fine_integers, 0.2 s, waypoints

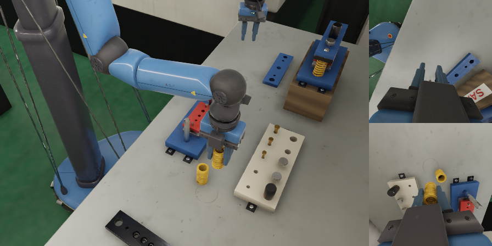R 408 -422 124, 0 0 -100, -88 47 0, 32. L 566 153 105, 0 1 -100, 100 -10 0, 29. Base. Camera 312 -934 789, 1 69 -73, 100 -1 0
40803,-42185,12400,-16170,26931,-63,3162,56638,15301,10526,-23202,-21088,-40,2901,0,0,0

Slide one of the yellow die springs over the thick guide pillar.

40792,-36691,13371,-16166,26910,28,2155,56630,15325,10526,-23209,-21094,-34,2901,-1,3,0
